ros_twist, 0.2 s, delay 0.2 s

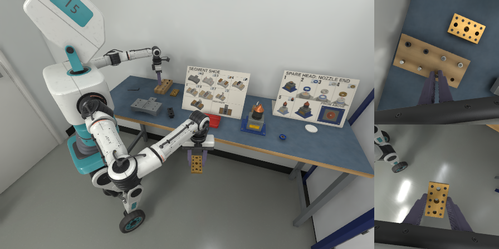R 327 -536 100, 0 0 -100, 77 -64 0, 50. L 623 289 57, 0 0 -100, -42 -91 0, 9. Base. Camera -8 -899 779, 45 59 -67, 79 -61 0

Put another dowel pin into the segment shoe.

right_twist: {linear: {x: 0.000, y: 0.000, z: 0.000}, angular: {x: 0.00, y: 0.00, z: 0.00}}
right_gripper: {position: 0.040}
left_twist: {linear: {x: -0.139, y: -0.141, z: 0.069}, angular: {x: 0.00, y: 0.00, z: 0.00}}
left_gripper: {position: 0.000}
cmd_vel: {linear: {x: 0.000, y: 0.000}, angular: {z: 0.00}}
